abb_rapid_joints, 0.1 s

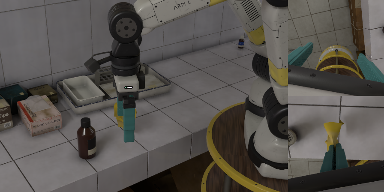R joints -29 32 -13 104 -3 48 49, 563 -8 128, -1 0 -100, -50 -87 0, 4. L joints 6 9 -14 99 -7 69 2, 500 344 292, 0 0 -100, 35 -94 0, 110. Camera 313 1186 841, 14 -87 -48, -98 -17 2
T_ROB_R: MoveAbsJ [-28.5,31.7,-12.9,104.1,-2.7,47.8,49.2], vmax, fine, tool0;
T_ROB_R: g_MoveTo 4.0;
T_ROB_L: MoveAbsJ [6.4,8.8,-13.9,99.4,-6.9,69.0,2.5], vmax, fine, tool0;
T_ROB_L: g_MoveTo 110.0;

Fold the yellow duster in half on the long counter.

T_ROB_R: MoveAbsJ [-26.0,30.3,-11.2,107.4,-0.7,42.8,46.2], vmax, fine, tool0;
T_ROB_R: g_MoveTo 5.7;
